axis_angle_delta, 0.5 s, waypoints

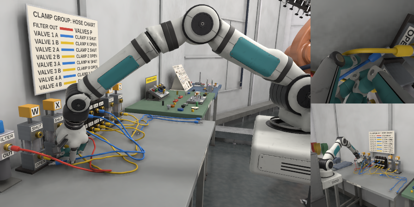R 748 239 28, 39 -15 -91, 72 -57 40, 27, tips 0 -18 147, -20 6 93, 16 22 147, -12 15 147, 12 4 124. Base. Camera 159 806 393, 40 -89 -22, -91 -41 1

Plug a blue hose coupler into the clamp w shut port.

position: 0.0 0.0 -0.2; rotation: 0.57 0.43 0.70 0.2; gripper: 1.4; thumb: 0.0 1.0 0.0; index: 0.0 0.0 0.0; middle: 0.0 0.0 0.0; ring: 0.6 -0.6 0.0; little: 0.0 0.0 0.0
base: 0.0 0.0 0.0
